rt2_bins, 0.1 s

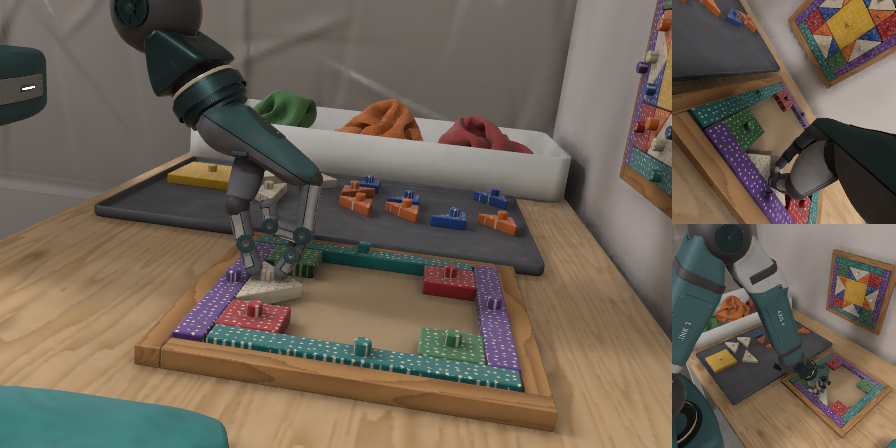R 489 -100 826, 2 -22 -98, 100 5 0, 2, tips 15 34 124, 16 59 125, 7 44 69. Base. Camera 586 -661 1033, -7 96 -28, 99 10 9

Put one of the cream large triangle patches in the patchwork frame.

0 128 128 128 128 128 128 255 128 127 129 128 129 129 128 128 128 128 128 128
